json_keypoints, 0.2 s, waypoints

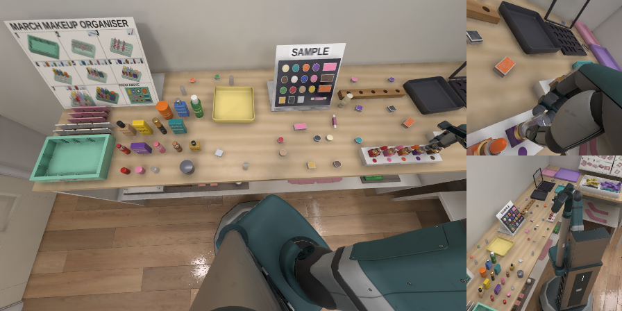R 669 -26 89, 5 -1 -100, 100 -6 5, 13, tips 16 33 124, 22 62 125, 5 62 124. Base. Head 52 69. Camera -26 217 606, 23 28 -93, 78 -62 0
{"arm": {"points": [662.1, -24.9, 208.5, 652.1, -24.8, 87.8, 685.2, -26.9, 89.6], "thumb": [16.1, 33.5, 124.0], "index": [22.0, 61.5, 124.9], "middle": [4.5, 61.9, 124.1]}, "base": [0.0, 0.0, 0.000], "head": [0.900, 1.200]}

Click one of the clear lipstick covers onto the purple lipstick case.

{"arm": {"points": [662.4, -24.9, 208.4, 658.4, -25.2, 88.0, 678.9, -26.4, 89.1], "thumb": [16.6, 36.9, 123.0], "index": [21.4, 59.6, 123.9], "middle": [4.5, 60.9, 123.6]}}
